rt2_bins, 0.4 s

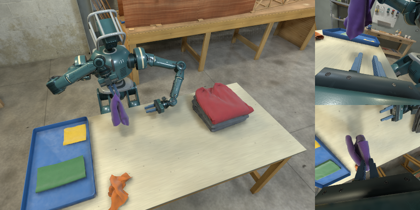R 413 -24 1179, 30 24 -92, 3 97 26, 11. L 357 178 920, 5 -100 -7, -100 -5 0, 30. Base. Camera 1326 -28 1938, -68 20 -70, 29 96 0

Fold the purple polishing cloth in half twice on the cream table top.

0 128 124 135 112 114 179 239 128 128 128 128 128 128 186 128 128 128
